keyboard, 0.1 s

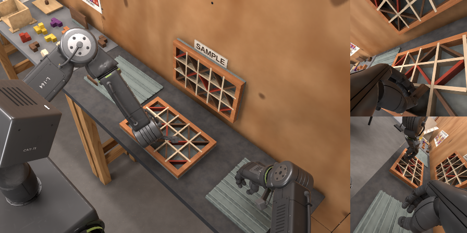R 199 865 452, 0 100 0, -57 0 82, 14, tips 13 26 104, 20 53 105, 5 53 105, -9 33 55, -17 33 50. L -64 954 681, -1 100 3, 0 3 -100, 1, tips 13 -32 104, 20 -46 105, 5 -46 105, -8 -36 47, -18 -35 43. Base. Camera 995, 0 78 63, 100 0 0

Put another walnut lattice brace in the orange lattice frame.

L> d1 f1 e1 x1
